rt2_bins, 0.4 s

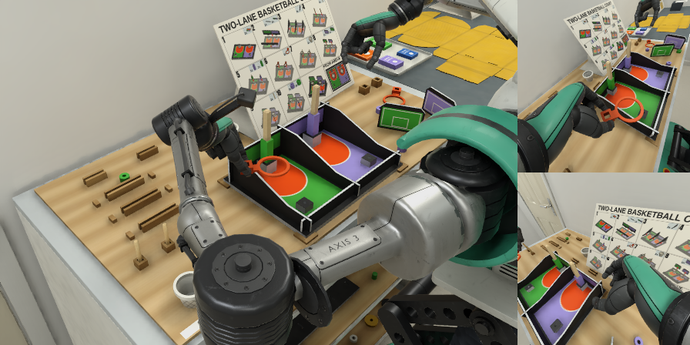R 502 -214 197, -22 60 -77, 94 34 0, 28, tips 15 17 124, 15 76 125, 6 44 74, -10 40 66, -22 40 59. L 433 219 159, -27 -36 -89, -79 61 -1, 12, tips 17 -26 125, 15 -60 126, 6 -44 67, -10 -41 61, -21 -40 55. Base. Camera -109 700 707, 57 -54 -62, -69 -72 0

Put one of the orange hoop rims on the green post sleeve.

0 128 128 128 128 128 128 181 128 128 128 128 128 128 128 128 128 128 128 128 128 128 128 142 102 143 128 128 78 255 128 128 128 128 128 128 128 128 128 128 128 128 128 128 128 128 128 128
